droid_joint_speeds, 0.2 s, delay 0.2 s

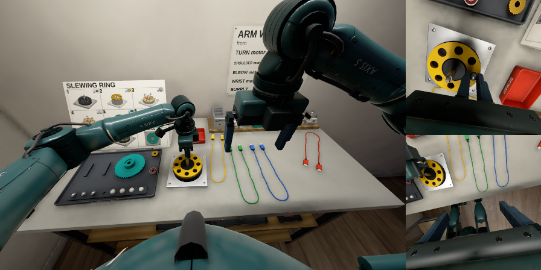R joints 95 39 -65 123 -70 111 -92, 327 -133 255, 0 0 -100, 0 -100 0, 110. L joints 76 17 -80 85 -104 94 -22, 483 35 57, 0 0 -100, 100 4 0, 14. Torso joints 404. Base. Camera 113 -5 479, 75 -4 -66, -6 -100 0

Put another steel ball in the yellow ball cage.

[0.00, 0.00, 0.00, 0.00, 0.00, 0.00, 0.00, 0.00, 0.00, 0.00, 0.00, 0.00, 0.00, 0.00, 0.00, 0.73, 0.000, 0.000, 0.000, 0.00]
